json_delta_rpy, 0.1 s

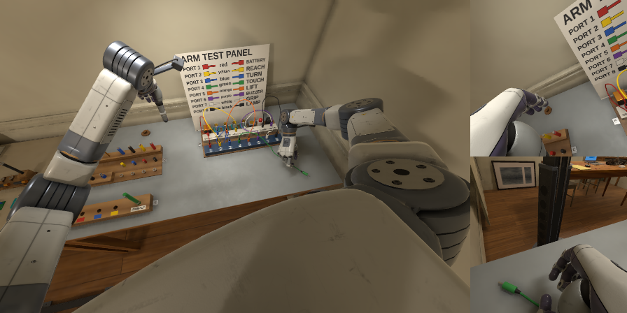R 339 -476 49, -44 -26 -86, -49 87 0, 11, tips 17 28 106, 17 66 108, 6 43 74, -10 41 65, -21 39 60. L 625 -13 355, 0 0 -100, -100 0 0, 96, tips 15 12 123, 21 -106 124, 4 -106 125, -13 -107 122, -28 -104 102. Base. Camera 112 -32 740, 48 -25 -84, -46 -89 0

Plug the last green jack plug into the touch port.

{"right": {"position": {"x": -11.5, "y": -6.5, "z": -5.8}, "rotation": {"roll": 0.0, "pitch": 0.0, "yaw": -1.5}}}
